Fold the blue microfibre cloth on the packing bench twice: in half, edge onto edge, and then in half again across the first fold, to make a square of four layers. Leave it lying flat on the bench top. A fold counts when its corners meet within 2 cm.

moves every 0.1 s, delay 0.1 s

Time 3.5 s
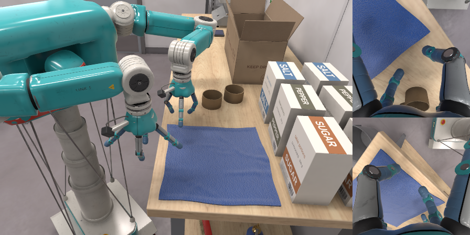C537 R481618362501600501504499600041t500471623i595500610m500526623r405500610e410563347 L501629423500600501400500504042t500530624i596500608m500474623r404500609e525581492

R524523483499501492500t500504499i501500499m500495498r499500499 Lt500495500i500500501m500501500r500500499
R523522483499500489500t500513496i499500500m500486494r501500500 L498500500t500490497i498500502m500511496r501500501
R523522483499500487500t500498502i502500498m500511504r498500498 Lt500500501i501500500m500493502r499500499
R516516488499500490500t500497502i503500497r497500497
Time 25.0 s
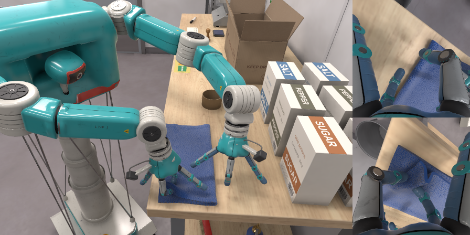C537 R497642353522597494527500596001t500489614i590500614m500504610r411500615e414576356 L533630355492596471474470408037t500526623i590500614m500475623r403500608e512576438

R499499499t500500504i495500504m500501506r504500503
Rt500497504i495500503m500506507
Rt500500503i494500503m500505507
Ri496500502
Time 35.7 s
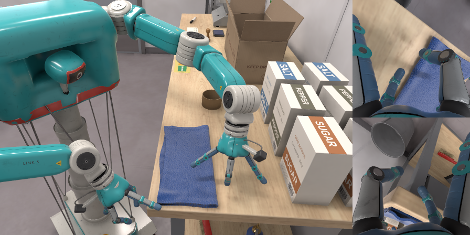C537 R469654342546588488526500597036t500475623i592500612m500525623r406500611e381583324 L533630355492596471474470408037t500526623i590500614m500475623r403500608e512575438

R507458504503500510500 L493498495
R515452507503500512500 L492498495499500501500
R523458509503500512500 L492498494
R532468511503500511500 L489498492499499500500
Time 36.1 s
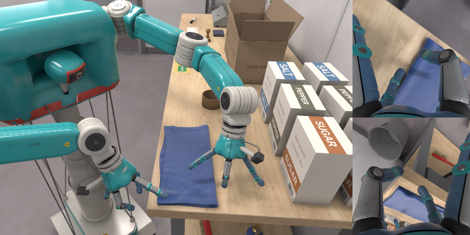C537 R476636344531595491526500596036t500475623i592500612m500525623r406500611e391571328 L531629352491595471474470408037t500526623i590500614m500475623r403500608e510575436

R538479511503500509500 L487498490
R540488512502500507500 L488498491
R537493510501500504500 L491498494
R523497506 L495498498
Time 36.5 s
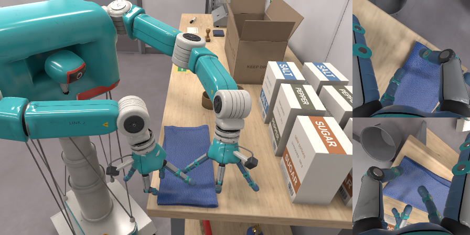C537 R492630349520598495526500597036t500475623i592500612m500525623r406500611e409569347 L526629348492595470475469408037t500526623i590500614m500475623r403500608e508575434

R508498502 L498498500500500501500
R500498499
hold
R499500500 L499500501
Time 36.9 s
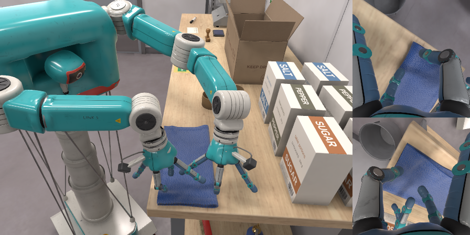C537 R494630350520598495526500597036t500475623i592500612m500525623r406500611e411569350 L526629348491595470475469408037t500526623i590500614m500475623r403500608e508575433

R498506500500500501500 L497505500504499498500
R496514499500500502500 L493512498509499496500
R495520499500500502500 L492517497512500496500
R495521500501500502500 L492518498512500496500
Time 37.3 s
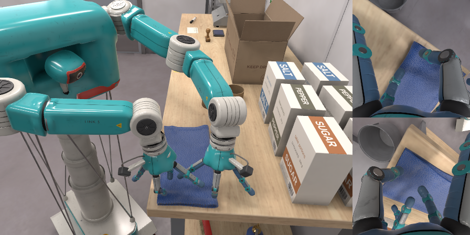C537 R493636349518598495526500597036t500475623i592500612m500525623r406500611e411572351 L524635348495598481475481405037t500526623i590500614m500475623r403500608e499575425

R497519500 L494512501507500497500
R498515501 L497505502
R500508501
R500504501 Lm500499500
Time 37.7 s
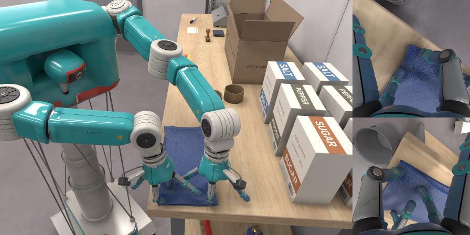C537 R492642349517598495526500597036t500475623i592500612m500524622r406500611e412576352 L522639348497599487474487404036t500526623i590500614m500476623r403500608e491576419

Rm500501501
hold
Rr498500498 Lm500498501
R499503501t500504499i503500497m500495499r499500499 L500501501
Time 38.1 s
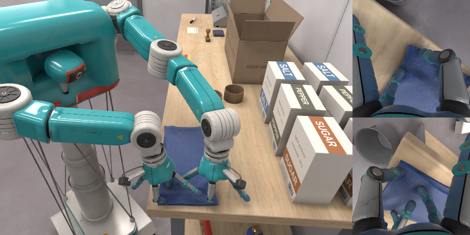C537 R492642349517598495526500597036t500475623i592500612m500524622r406500611e412576353 L522639348497599487475487404037t500526623i590500614m500476623r403500608e491576418

Rt500507497i501500500m500490496r501500501
Rt500508497i497500502m500488496r504500503 L500501501
Rt500504499i496500503m500493498r505500504
Rt500500501i495500504m500499500r505500504 Lm500497501
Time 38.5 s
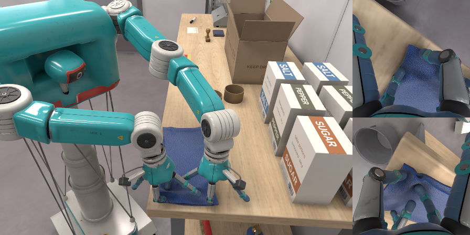C537 R492642349517598495526500597020t500482620i590500614m500516619r410500614e412576353 L522639348497599487474487404036t500526623i590500614m500476623r403500608e492576419

Rt500498502i495500504m500502502r504500503
Rt500497502i498500501m500504502r501500500
Rt500497502i503500498r498500498 L500501501
Ri505500496m500504502
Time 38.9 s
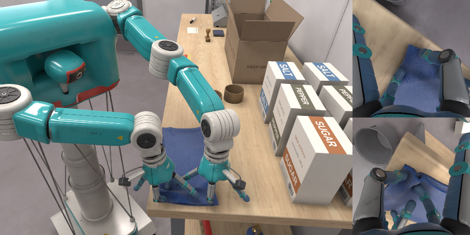C537 R492642349517598495526500597021t500482620i586500617m500517620r413500616e412576353 L522639348497599487474487404036t500526623i590500614m500476623r403500608e492576419

Ri507500495m500504502 L500502501m500496501
R499502500t500496502i506500495r498500498
Rm500504502r498500498 L500503500
Ri504500497r497500498 Lm500495502
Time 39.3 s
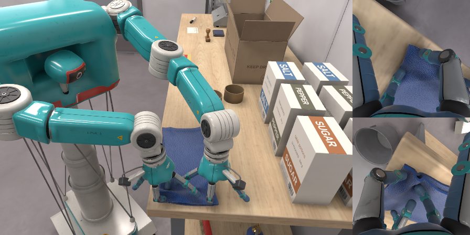C537 R492642349517598495526500597022t500482621i591500613m500517621r410500613e412576353 L522640348497599487475487404036t500526623i590500614m500476622r403500608e490576418

L499502500
R500503500i504500497r498500499
Rr499500499
Lm500495503
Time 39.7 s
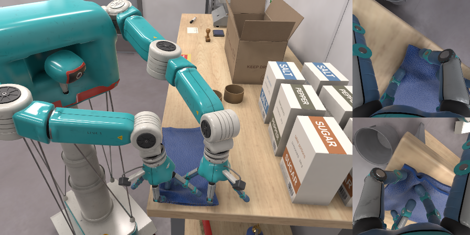C537 R492642349517598495526500597022t500482621i594500611m500518621r407500611e412576353 L522639348498599487474487404036t500526623i590500614m500476622r403500608e490576418

Rt500498502m500501501r499500499 Lt500496500i506500495m500499502
R499502501t500507498m500488495r501500501 L499503501t500494500m500503501
R500503502t500517491i497500502m500475485r505500504 L499503502m500504501
R500503503t500525483i495500504m500466473 L500503503t500494500m500504501
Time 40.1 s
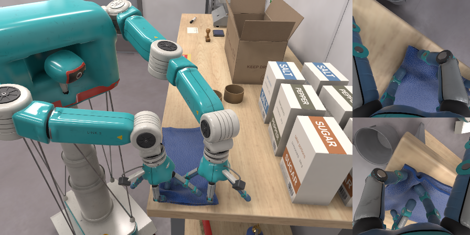C537 R492643349517598495526500597008t500488619i594500611m500509617r408500612e412576353 L522640348498599488474487404028t500521623i595500610m500479622r403500608e493576420

Rt500521486i495500504m500472478r505500504 L500503503t500494500m500503501
R499501502i495500504r506500504 L499503503t500494500m500503501
R500502503i494500504r506500504 L499503503t500494499m500503501
R500502504t500520486i494500504m500473478r506500504 Lt500494499m500502501
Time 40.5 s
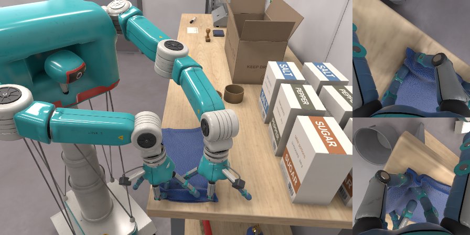C537 R492643350517598495526500597003t500490619i588500615m500507617r414500617e412576353 L522640349498599487475487404016t500515624i596500609m500485622r403500608e496577423

R500502504t500521485i494500504m500473477r505500503 L500503503t500494499m500502501
R499503504t500522485i494500503m500472477r504500502 L499503503m500502501
R499503505t500523484m500472476 L499503503t500494499m500502501
R499503505r503500501 L500503504t500499499m500503501
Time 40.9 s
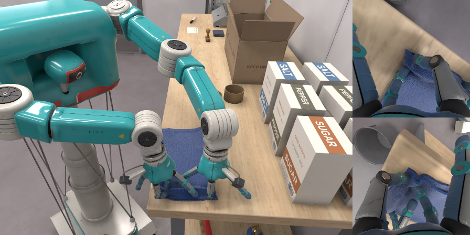C537 R492643351517598495526501597003t500490620i580500620m500507618r420500620e412576353 L522640350498599487474487404010t500512624i596500609m500488622r403500608e498577424

R499503505t500523483i496500502m500471474r503500501 L500504504m500503501
Ri496500502r504500502 Lm500503501
Lm500503501
Rm500470473 Lt500493497m500504498
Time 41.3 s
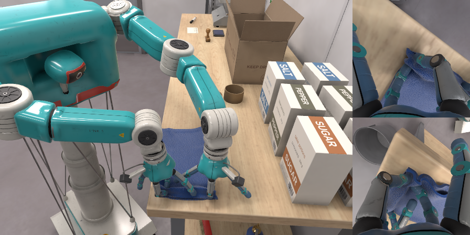C537 R492643351517598495526501597003t500491620i576500622m500507619r424500622e412576353 L522640351498599487474487404009t500514624i596500609m500492623r403500608e500578426

Lt500481489i498500501m500520486r502500502
Lt500471479i496500504m500532471r505500504
R500501503 L500501501t500468475i494500505m500535465r506500505
R500493503501500501500 L500493502499500501500t500470476i494500505m500534466r505500504
R499484502 L500484502498500502500i494500504m500533467r505500504
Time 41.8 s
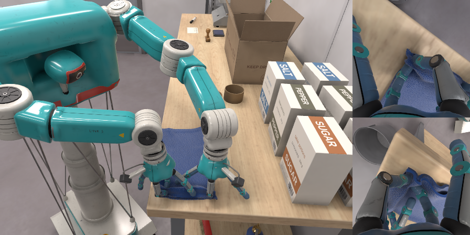C537 R492642352517598495526500597003t500491620i576500622m500507619r424500622e412576353 L522640351497599487474487404003t500511623i591500613m500495620r408500612e501577426

R499477501501500501500 L500477502497500502500r505500504
R499476500501500502500 L499475501496500502500i497500502r506500504
R499484501 L499484501
Lr503500502
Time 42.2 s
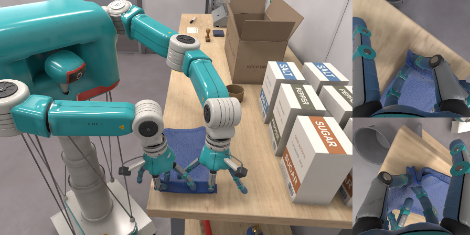C537 R492634352514599497526500597002t500491620i576500622m500507619r424500622e413572353 L522631351494598482475481405003t500511623i583500619m500495620r414500617e505574430

Li502500499r504500502
Lr504500502
hold
Lr504500502
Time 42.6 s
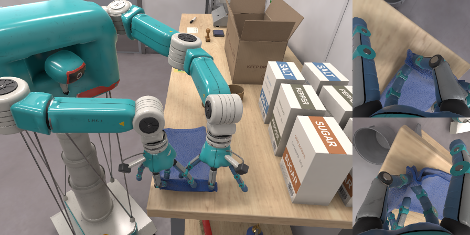C537 R492634352514599497526500597003t500491620i576500622m500507619r424500622e413572353 L522631351494598482475481405003t500511623i584500618m500495620r419500619e505574430

Lr504500502
Lr504500502
hold
Lr502500501
hold
hold
Lr501500500
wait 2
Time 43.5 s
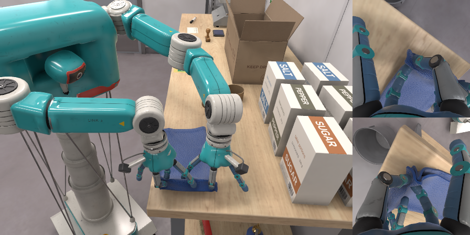C537 R492634352514599497526500597003t500491620i576500622m500507619r424500622e413572353 L522631351494598482475481405003t500511623i585500618m500495620r425500622e505574430

hold
hold
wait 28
R500480499499500498500 L499480499502500493500
R500462498 L500461498504499488500
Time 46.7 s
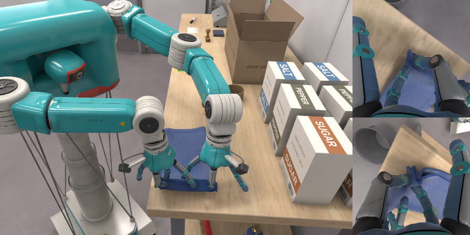C537 R493631352515599496526500597002t500491620i576500622m500507619r424500622e412570351 L523629351498599484474484405003t500511623i585500618m500495620r425500622e505572430

R499457498499499498500 L499455498502499490500
R499460499 L499459499500500494500
R500463499 L501464500
R499467500 L500467499499500499500
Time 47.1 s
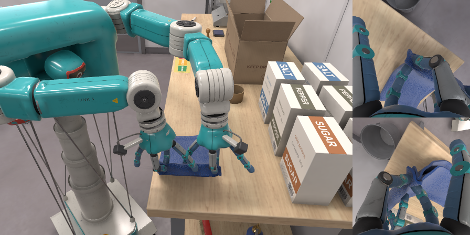C537 R493614351517598495525500597003t500491620i576500622m500507619r424500622e411561349 L523611350508599485473488404003t500511623i585500618m500495620r425500622e506562430

R498480500 L498479499
hold
R500498501
hold
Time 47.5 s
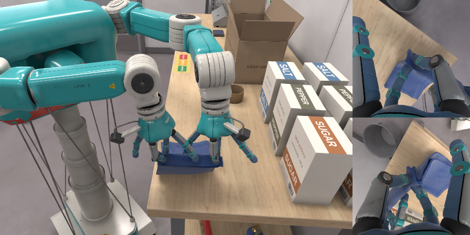C537 R493609350517598496526500597002t500491620i576500622m500507619r424500622e411559349 L523606350509598485473488404003t500511623i585500618m500495620r425500622e505560429

hold
L499498501
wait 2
R497503509500500502500 L498502509504500502500
R495509522501500505500 L496508522510500506500
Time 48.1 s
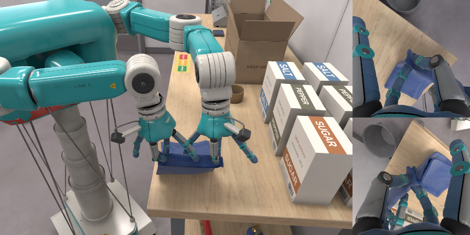C537 R493609351517599496526500597002t500491620i576500622m500507619r424500622e411559350 L523606350508599485473488404003t500511623i585500618m500495620r425500622e506560430

R495515532502501506500e509503512 L495515532511500507500
R496520535501501505500e507507512 L496521535509499505500
R498523533500500502500e505512509 L498524533505500503500
R499525529500500499500 L499525529502500501500
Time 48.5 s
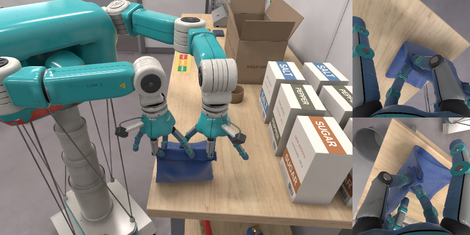C537 R491617364509600497526500597002t500491620i576500622m500507619r424500622e414562354 L521614363500600499474499403003t500511623i585500618m500495620r425500622e512565437

R499526526499500496500 L500526527
R500523525499500495500 L500523525
R500521524499500495500 L500521524
R500517522499500495500 L500517522
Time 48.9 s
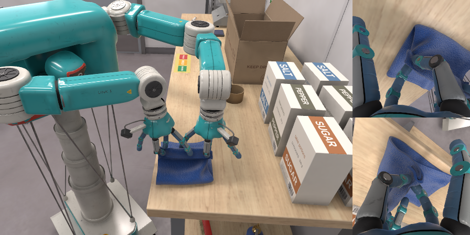C537 R491628375515599496526500596002t500491620i576500622m500507619r424500622e414568355 L521625374500600500474500403003t500511623i585500618m500495620r425500622e519570449

R499511516 L500511516
R499504507
hold
L499498500
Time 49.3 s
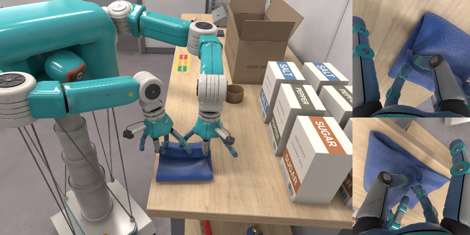C537 R491632380518598495526500597002t500491620i576500622m500507619r424500622e415570356 L521630379500600500474500403003t500511623i585500618m500495620r425500622e520572452

hold
R500498503500500499500 L499498503
R499498506499500498500 L499498507
R499499509499500497500 L500498509
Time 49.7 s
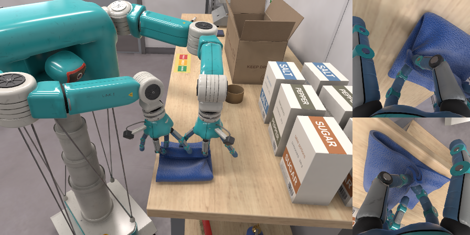C537 R491632381519598495526500597002t500491620i576500622m500507619r424500622e415570356 L521630380500600500474500403003t500511622i585500618m500495620r425500622e521572454

R499499510 L500498510500501501500
R499499508500500498500 L499499507
hold
hold
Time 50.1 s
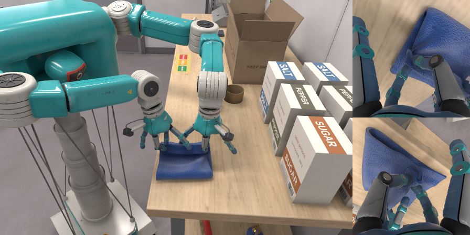C537 R491633384522597494526500597002t500491620i576500622m500507619r424500622e415570356 L521630383499600500473500404003t500511622i585500618m500495620r425500622e522572456

hold
hold
hold
hold
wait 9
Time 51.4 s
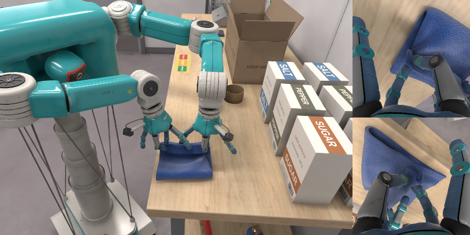C537 R491633384522597494526500597002t500491620i576500622m500507619r424500622e415570356 L521630383499600500473500404003t500511622i585500618m500495620r425500622e522572456

hold
hold
hold
hold
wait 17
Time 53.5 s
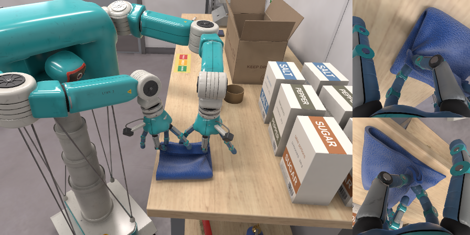C537 R491633384522597494526500597002t500491620i576500622m500507619r424500622e415570356 L521630383499600500473500404003t500511622i585500618m500495620r425500622e522572456

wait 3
R500488491501501504500 L499488488500501499500
R500477480502503507500 L499478476500503499500
R500473476501505506500 L499474471500504499500
R500476478501505504500 L499476473500504499500
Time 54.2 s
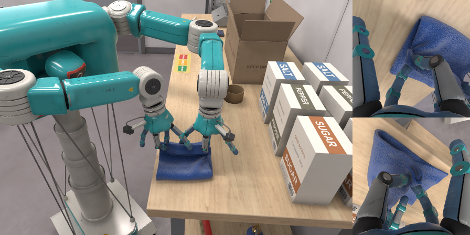C537 R491627378516599495529500596002t500491620i576500622m500507619r424500622e415567356 L521624376500600500471500404003t500511622i585500618m500495620r425500622e518569448

R500477481501505502500 L500476475500505500500
R499480482500505501500 L500479477500506500500
R499491491499505500500 L499490486500505499500
R500502502499504499500 L500503499500504499500
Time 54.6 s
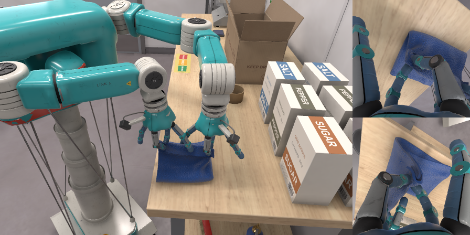C537 R491618370513599495536500593002t500491620i576500622m500507619r424500622e414563355 L521615366500600500463500407003t500511622i585500618m500495620r425500622e512565438

R501513515499502498500e501504503 L501513512
R501519521499501497500 L501519520
R500521523498500495500 L500521523
R499521523497500494500 L500520523
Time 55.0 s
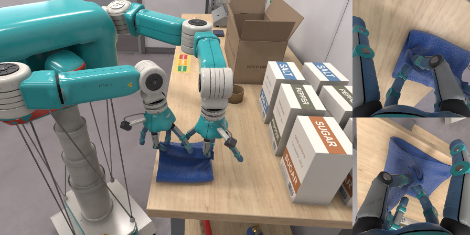C537 R492625376516598493539500592002t500491620i576500622m500507619r424500622e415566356 L521622371501600500461501408002t500511622i585500618m500495620r425500622e517568445

R499517521497500494500 L500517521
R499513518498500494500 L500513518500500501500
R499507511 L499507511
hold
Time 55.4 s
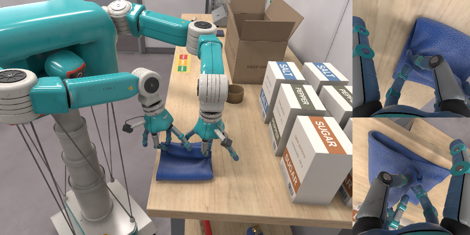C537 R492632384525596489539500592002t500491620i576500622m500507619r424500622e415569357 L522630379500600500462500408002t500511622i585500618m500495620r425500622e520572452

hold
hold
Lt500472478m500533468
Rt500514490i505500498m500479484r495500497 Lt500480486i503500498m500523480r494500497
Rt500498499i513500493m500499498r488500493 Lt500499496i507500495m500501496r488500494
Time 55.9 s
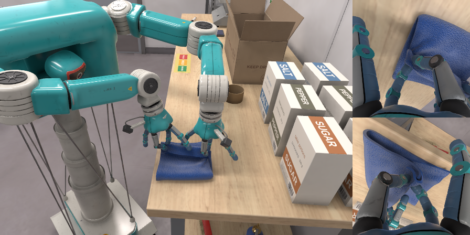C537 R492632384525596489539500592003t500491620i577500621m500507619r424500622e415569357 L522630379500600500462500408003t500511623i585500618m500495620r424500621e520572452

Rt500485503i514500491m500516504r481500487 Lt500513500m500483502r484500491
Rt500484503i511500493m500519504r486500491 Lt500515501i509500492m500480503r487500491
Rt500484503i508500494m500520504r489500492 Lt500515502m500479504r491500493
Rt500494501i507500494m500509502r495500496 Lt500506501i506500495m500490502
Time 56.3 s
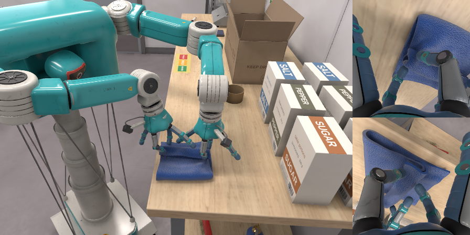C537 R492632384525596489539500592034t500475623i592500613m500523623r406500610e415569357 L522630379500600500461500408034t500525623i592500612m500477623r409500613e520572452

Rt500499500m500502500 Lt500501500i506500495m500497500r494500495
Rt500502500m500499500 Li503500497m500501500
R499497501i503500497 L500497501i502500498r497500497
R499495501i503500497 L500495501t500499500r498500498
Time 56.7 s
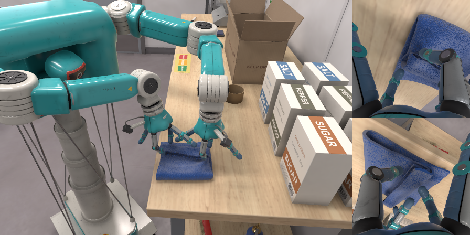C537 R492632384525596489539500592038t500474623i593500612m500526623r404500609e415569357 L522630379500600500461500408039t500526623i594500610m500474623r404500609e520572452

R497492500 L500492500i503500497
R493490500 L499491499r499500499
R482489498 L499491495
R471489496 L499493492
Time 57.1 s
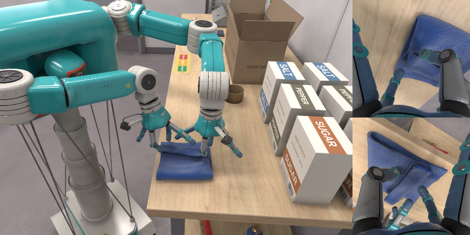C537 R488629384525596489539500592037t500475623i592500612m500526623r404500608e413567353 L522627378500600500461500408037t500525623i594500610m500474623r404500608e520570451

R464489492e481489470 L497495490
R461487490 L494497489500498499500
R460486486 L489499488500493499500
R460486483 L485500486500488500500
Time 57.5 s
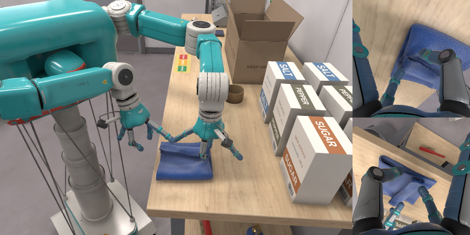C537 R472624379525596490539500592037t500475623i592500612m500526623r404500608e403562339 L519626373500600500466500406037t500525623i594500610m500474623r404500608e517570446

R463487482 L483501485500486500500
R467488482499500500500 L483501485499484500500
R470489482 L483502486499484500500
R473490484 L484502487500486500500
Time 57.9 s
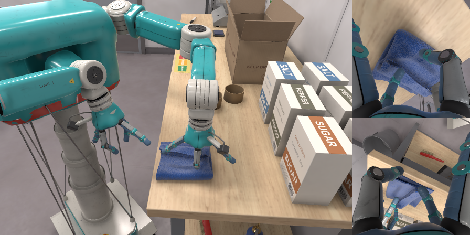C537 R458619371526596489539500592037t500475623i592500612m500526623r404500608e391559328 L512627366500600500488500401037t500525623i594500610m500474623r404500608e513571439

R484493490 L489501492500491499500
R495497497
hold
R500499502
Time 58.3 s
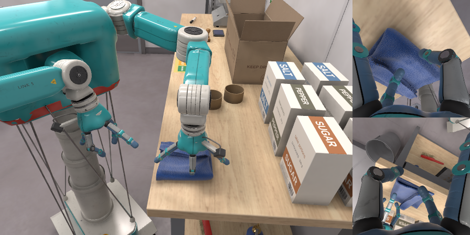C537 R454617368525596489539500592037t500475623i592500612m500526623r404500608e387558325 L510628364501600500496500400037t500525623i594500610m500474623r404500608e511571437

hold
hold
L496504500500500501500t500492500i502500498m500509500
L493510500t500495499m500505498
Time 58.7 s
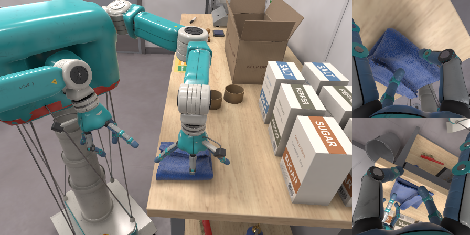C537 R454618368525596489539500592037t500475623i592500612m500526623r404500608e387558326 L509629364500600500496500400035t500524623i594500610m500476623r404500608e511572437

L491511503t500487494i500500499m500520491r503500503
L491508507499500500500t500496500i502500498m500505500r500500501
L495505514t500499502m500500502
L499502521t500502503m500497504r499500499
